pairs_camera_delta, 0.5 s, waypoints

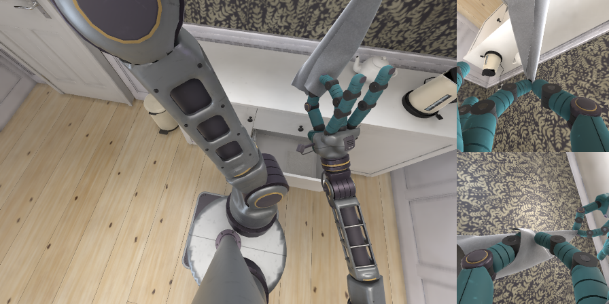R 285 -208 562, -28 -94 -20, 18 15 -97, 4, tips 0 -17 232, 37 164 206, 0 15 235, -37 164 206. L 334 -430 332, 38 0 93, -67 -69 28, 0, tips 0 13 232, 37 -124 232, 0 -14 236, -37 -124 232. Camera 1739, 0 -37 -93

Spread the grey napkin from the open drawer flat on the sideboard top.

R: grip=-4 thumb thumb_x=+0 thumb_y=+5 thumb_z=+0 index index_x=+0 index_y=+0 index_z=-1 middle middle_x=+0 middle_y=-5 middle_z=+0 ring ring_x=+0 ring_y=+0 ring_z=-1 | L: position x=+0 y=+0 z=+0 grip=+1 thumb thumb_x=+0 thumb_y=-13 thumb_z=-5 middle middle_x=+0 middle_y=+21 middle_z=-9
